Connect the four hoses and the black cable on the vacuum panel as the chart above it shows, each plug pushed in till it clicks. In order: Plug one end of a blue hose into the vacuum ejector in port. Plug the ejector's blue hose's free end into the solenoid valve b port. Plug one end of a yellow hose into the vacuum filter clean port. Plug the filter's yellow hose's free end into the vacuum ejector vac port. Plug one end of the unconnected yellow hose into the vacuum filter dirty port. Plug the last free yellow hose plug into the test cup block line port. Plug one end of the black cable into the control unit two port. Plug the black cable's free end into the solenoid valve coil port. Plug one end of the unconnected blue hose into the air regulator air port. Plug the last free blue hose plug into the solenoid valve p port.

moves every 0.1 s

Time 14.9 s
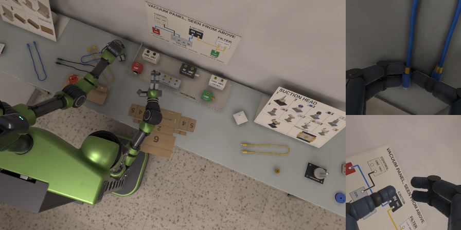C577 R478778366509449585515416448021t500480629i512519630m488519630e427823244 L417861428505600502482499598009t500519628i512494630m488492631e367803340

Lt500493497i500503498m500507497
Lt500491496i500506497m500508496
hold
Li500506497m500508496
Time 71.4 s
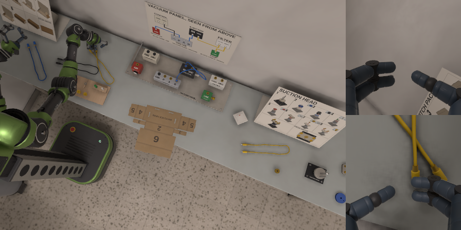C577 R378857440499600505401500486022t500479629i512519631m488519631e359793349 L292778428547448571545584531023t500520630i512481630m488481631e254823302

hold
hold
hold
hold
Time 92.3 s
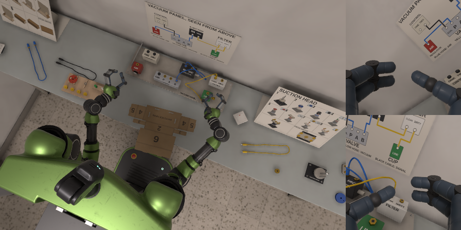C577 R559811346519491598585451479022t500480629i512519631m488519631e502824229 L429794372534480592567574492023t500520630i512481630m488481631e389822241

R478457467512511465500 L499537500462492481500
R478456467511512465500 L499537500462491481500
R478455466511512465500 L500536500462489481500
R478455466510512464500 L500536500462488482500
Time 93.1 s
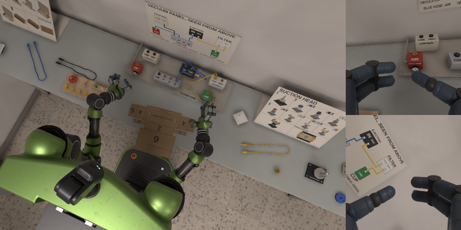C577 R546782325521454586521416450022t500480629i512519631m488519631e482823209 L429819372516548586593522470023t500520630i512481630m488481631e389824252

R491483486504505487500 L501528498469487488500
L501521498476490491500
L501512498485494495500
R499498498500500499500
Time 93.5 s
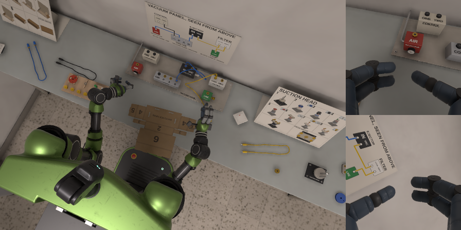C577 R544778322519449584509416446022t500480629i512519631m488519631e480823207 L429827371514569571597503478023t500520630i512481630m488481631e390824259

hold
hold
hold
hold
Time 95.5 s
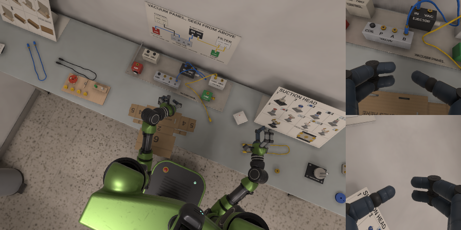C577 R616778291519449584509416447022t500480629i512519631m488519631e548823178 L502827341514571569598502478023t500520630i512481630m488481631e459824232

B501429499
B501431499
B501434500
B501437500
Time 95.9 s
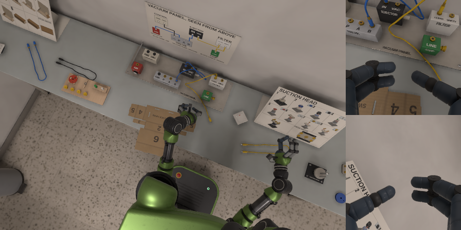C577 R644778280519449584509416447022t500480629i512519631m488519631e575823167 L529827330514571569598502478023t500520630i512481630m488481631e486824220

B501442500
B501447499
B501453499
B500459500
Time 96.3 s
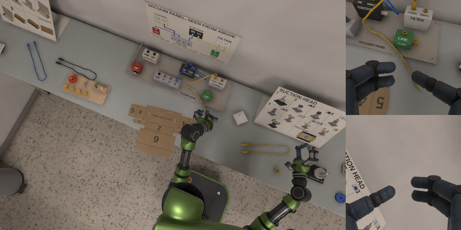C577 R664778271520449584509416446022t500480629i512519631m488519631e597823158 L550827322514571569598503478023t500520630i512481630m488481631e508824212

B500467500
B500474500
B501481499
B500489500
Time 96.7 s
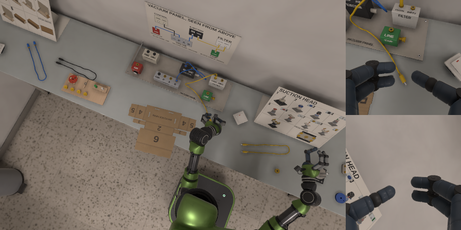C577 R673778267520449584508416446022t500480629i512519631m488519631e608823153 L559827317514571569597502478023t500520630i512481630m488481631e518824207

hold
hold
hold
hold
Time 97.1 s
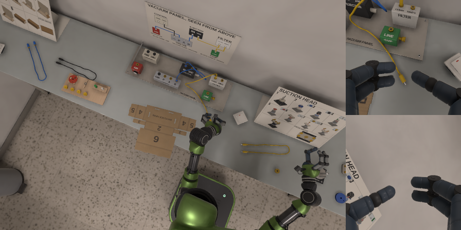C577 R673778267519449584508416447022t500480629i512519631m488519631e608823153 L558827318514571569598502478023t500520630i512481630m488481631e519824206

hold
hold
hold
hold
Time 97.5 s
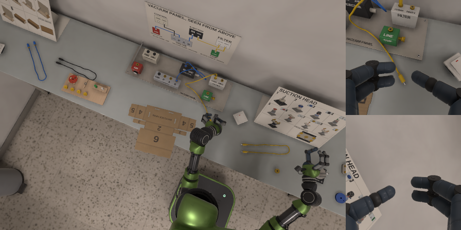C577 R673778267520449584508416447022t500480629i512519631m488519631e608823153 L559827318514571569597502478023t500520630i512481630m488481631e519824206

hold
L499504500494497499500
L500510501488494498500
L500516503480489497500
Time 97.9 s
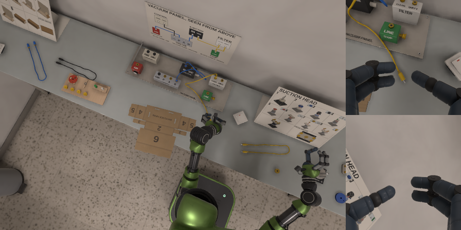C577 R673778267520449584508416447022t500480629i512519631m488519631e608823153 L559829318513576564598500481023t500520630i512481630m488481631e520824208

L500521504475486497500
L499524505471484497500
L499525504469483498500
L499524504469482498500
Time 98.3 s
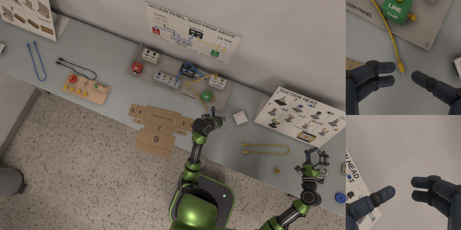C577 R673778267520449584508416447022t500480629i512519631m488519631e608823153 L558838319506592539600494500023t500520630i512481630m488481631e522824219

L500523503469481499500
L500522503470481499500
L500521503471482500500
L500518502476484500500
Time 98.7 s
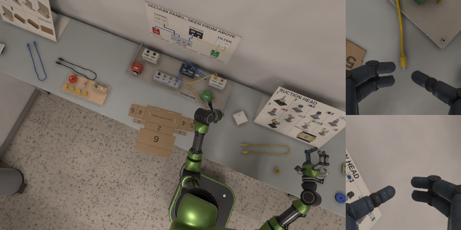C577 R673778267520449584508416447022t500480629i512519631m488519631e608823153 L558845319502600508598496522023t500520630i512481630m488481631e524822231

L499513501481488500500
hold
L499503499
L500500499498499500500
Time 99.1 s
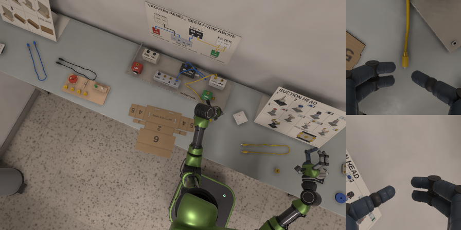C577 R673778267520449584508416447022t500480629i512519631m488519631e608823153 L558848319502600496595500530023t500520630i512481630m488481631e525821236

hold
hold
hold
L500508500500498500500
L501517501500496500500
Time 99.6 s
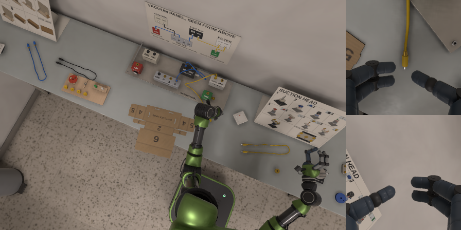C577 R673778267520449584508416447022t500480629i512519631m488519631e608823153 L558848320502600495595500530023t500520630i512481630m488481631e525821237

L501524501500494500500
L501526502500494500500
L501525501501495500500
L501524500t500496500i500504500m500504500
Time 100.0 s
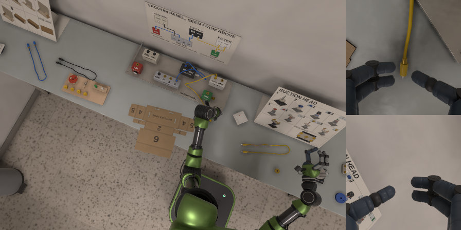C577 R673778267520449584508416447022t500480629i512519631m488519631e608823153 L559856320502600495593500536023t500520630i512481630m488481631e525821235

L500520499t500495500i500505500m500505500
L499516498t500495500i500505500m500505500
Lt500495500i500505500m500505500
Lt500496500i500505500m500505500
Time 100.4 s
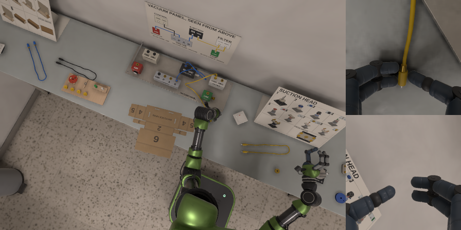C577 R673778267520449584508416446022t500480629i512519631m488519631e608823153 L559861320502600496593499537011t500514629i512486630m488486631e525822233

L498506498t500496501i500505500m500505500
Lt500500501i500501500m500501499
Lt500497498i500503498m500504497
Lt500493496i500505497m500507496
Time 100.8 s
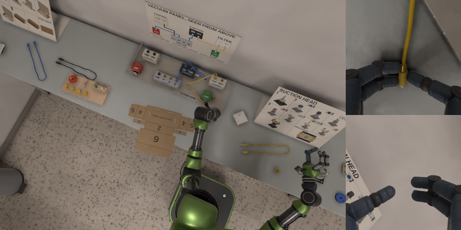C577 R673778267520449584508416446022t500480629i512519631m488519631e608823153 L559861320502600496593499537008t500513628i512488630m488487631e525822233

Lt500492496i500506497m500507496
hold
L499503498
L499497498
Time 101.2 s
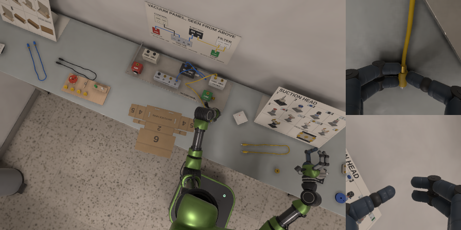C577 R673778267520449584508416446022t500480629i512519631m488519631e608823153 L559861320502600496593500537006t500512627i512489629m488488630e525822233

L498489499500500500500
L496476504506502499500
L494463511515504498500
L491450518524507497500
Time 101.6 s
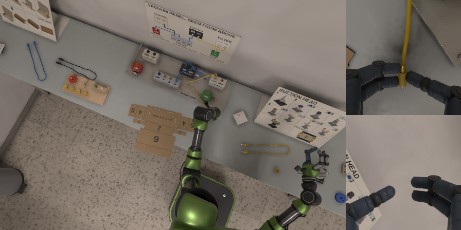C577 R673778267520449584508416447022t500480629i512519631m488519631e608823153 L558854323503600504594495535006t500512627i512488630m488488630e524822232

L489439523531508496500
L487432526536509496500
L487429527538509497500
L487428527539509498500
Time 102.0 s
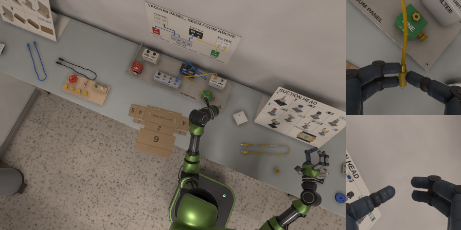C577 R673778267520449584508416447022t500480629i512519631m488519631e608823153 L554833332510591540596481521006t500511627i512488630m488488630e522823229

L486427527540508499500
L486427526540507499500
L485428526541506500500
L485433527541505501500
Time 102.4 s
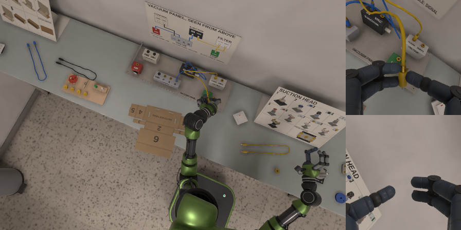C577 R673778267519449584508416447022t500480629i512519631m488519631e608823153 L550810341515566574597475503006t500511627i512488630m488488630e521823226

L484441529540503502500
L482463531537501504500
L480488533533499506500
L478519534528497508500
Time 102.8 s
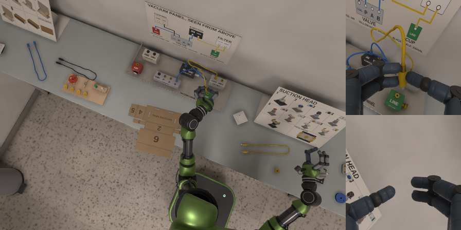C577 R673778267520449584508416447022t500480629i512519631m488519631e608823153 L545798352514533593598480492006t500511627i512488630m488488630e520823225

L477541534523495509500
L477557533519493511500
L477567532516491512500i500507497m500507497
L476580533513488514500
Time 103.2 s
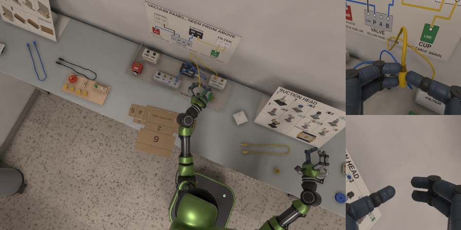C577 R673778267519449584508416447022t500480629i512519631m488519631e608823153 L538815363505514599600492496006t500511627i512489630m488488630e520824224

L475585535511487516500
L481567536508489513500
L489540536
L497516536
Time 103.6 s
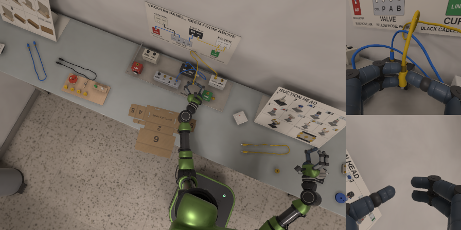C577 R673778267520449584508416447022t500480629i512519631m488519631e608823153 L532835375493505600600505507006t500512627i512489630m488488630e520822231

L500504536
L502500536
L502499537
L502499537
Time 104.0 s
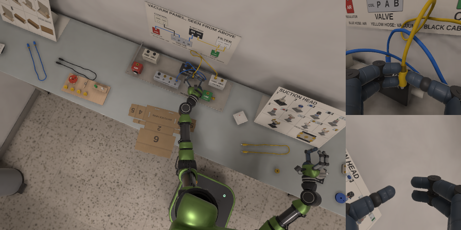C577 R673778267520449584508416447022t500480629i512519631m488519631e608823153 L532836387492505600600505507006t500512627i512489630m488488630e520819243

L502499537
L502499536
L501499533
L498497522
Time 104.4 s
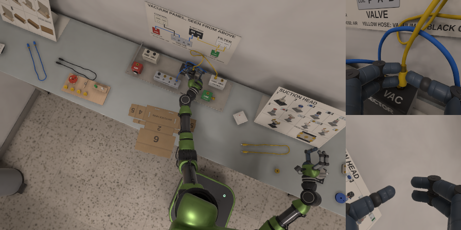C577 R673778267520449584508416447022t500480629i512519631m488519631e608823152 L533836398492505600600505507006t500512627i512489630m488488631e520813256

L495496510
L494496502
hold
hold
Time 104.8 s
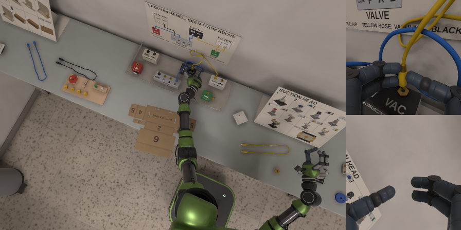C577 R673778267519449584508416447022t500480629i512519631m488519631e608823152 L531835400492505600600505507006t500512627i512489630m488488631e519811259

hold
hold
hold
hold
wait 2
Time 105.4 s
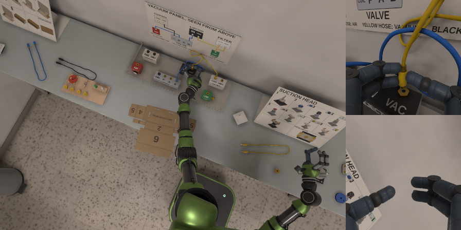C577 R673778267519449584508416447022t500480629i512519631m488519631e608823152 L531835400492505600600505507006t500512627i512489630m488488631e519811259

hold
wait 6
L501501498
L502503498
L502504498
